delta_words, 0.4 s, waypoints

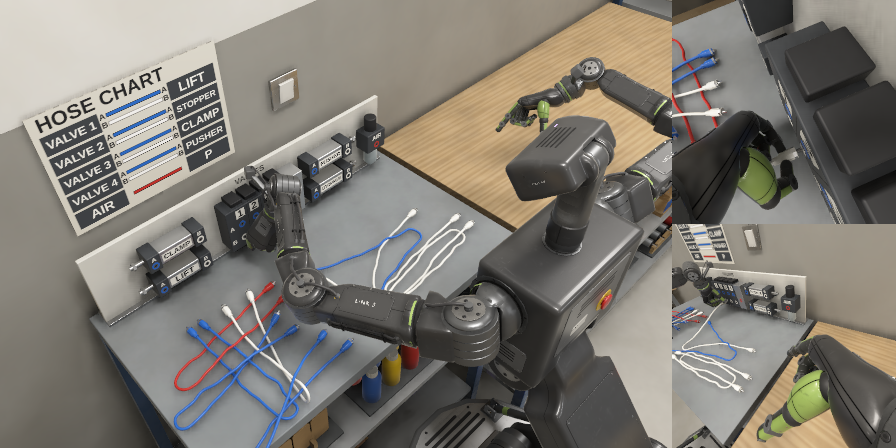R 442 944 1278, -36 74 -56, -84 0 54, 72, tips 15 -12 123, 15 105 124, 6 44 74, -10 40 66, -21 39 59. L -219 1099 1082, 6 84 53, 67 -43 61, 3, tips 19 -33 106, 18 -57 108, 6 -45 62, -10 -43 55, -22 -42 51. Base. Camera 1147, -3 70 72, 100 4 0

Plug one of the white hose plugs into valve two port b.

Rt500500500i501500501m501500500r500499501l500500501 L left 2 up 5 away 2 tipaway 0 close 3t499495497i502511494m500500500r500500500l500500500 B500500500
